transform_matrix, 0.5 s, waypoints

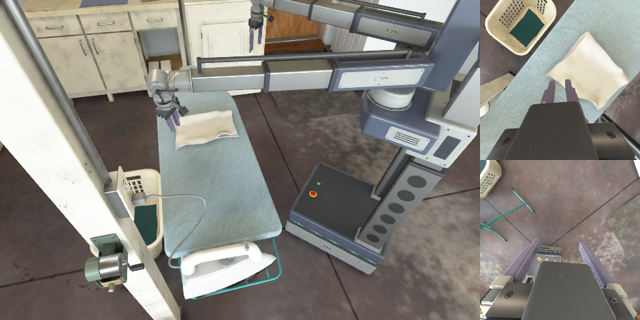R 793 -169 982, 0 0 -100, 0 -100 0, 80. L 702 607 989, 12 -23 -96, 3 -97 24, 20. Camera 66 1171 1691, 35 -58 -74, -85 -53 1
right matrix: 1.000 0.000 -0.001 0.793 0.000 -1.000 -0.001 -0.169 -0.001 0.001 -1.000 0.982; gripper: 0.080
left matrix: 0.992 0.027 0.122 0.702 0.056 -0.971 -0.234 0.607 0.112 0.239 -0.964 0.989; gripper: 0.020

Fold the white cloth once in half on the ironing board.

right matrix: 1.000 0.000 0.000 0.793 0.000 -1.000 0.000 -0.169 0.000 0.000 -1.000 0.982
left matrix: 0.992 0.028 0.121 0.604 0.056 -0.971 -0.234 0.541 0.111 0.239 -0.965 0.989; gripper: 0.075
